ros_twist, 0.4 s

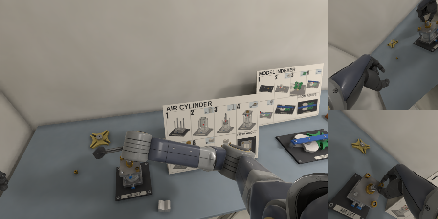R 473 -27 128, 0 0 -100, 100 -9 0, 4, tips 16 34 124, 16 60 125, 6 45 62, -10 43 56, -22 42 51. L 397 334 232, 0 0 -100, -94 34 -1, 12, tips 15 -28 124, 15 -66 125, 7 -44 74, -10 -40 66, -21 -39 60. Base. Head -18 42. Camera 113 -23 671, 71 -23 -67, -31 -95 0

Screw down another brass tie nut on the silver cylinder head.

right_twist: {linear: {x: -0.001, y: 0.000, z: -0.001}, angular: {x: 0.00, y: 0.00, z: 1.91}}
right_gripper: {position: 0.008}
right_thumb: {thumb_x: 0.001, thumb_y: -0.003, thumb_z: 0.000}
right_index: {index_x: 0.000, index_y: 0.004, index_z: 0.001}
right_middle: {middle_x: 0.000, middle_y: 0.000, middle_z: 0.000}
right_ring: {ring_x: 0.000, ring_y: 0.000, ring_z: 0.000}
right_little: {little_x: 0.000, little_y: 0.000, little_z: 0.000}
left_twist: {linear: {x: 0.000, y: -0.001, z: 0.000}, angular: {x: 0.00, y: 0.00, z: 0.00}}
left_gripper: {position: 0.011}
left_thumb: {thumb_x: 0.000, thumb_y: 0.000, thumb_z: 0.000}
left_index: {index_x: 0.000, index_y: 0.000, index_z: 0.000}
left_middle: {middle_x: 0.000, middle_y: 0.000, middle_z: 0.000}
left_ring: {ring_x: 0.000, ring_y: 0.000, ring_z: 0.000}
left_little: {little_x: 0.000, little_y: 0.000, little_z: 0.000}
cmd_vel: {linear: {x: 0.000, y: 0.000}, angular: {z: 0.000}}
head: {pan: 0.00, tilt: 0.00}
